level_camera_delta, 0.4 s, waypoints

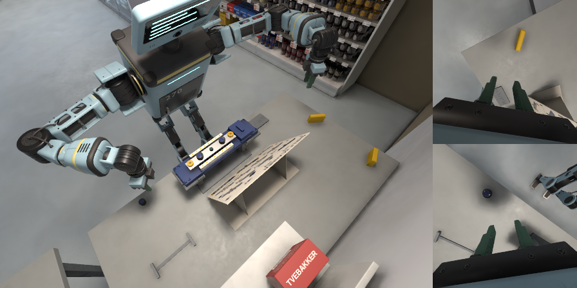R -327 746 321, 0 100 1, 5 -1 100, 41. L 391 640 764, 1 100 1, 4 1 -100, 36. Base. Camera 887, -6 83 56, 100 7 0

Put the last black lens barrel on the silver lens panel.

R435560464499438500500 L500500500 B500500500
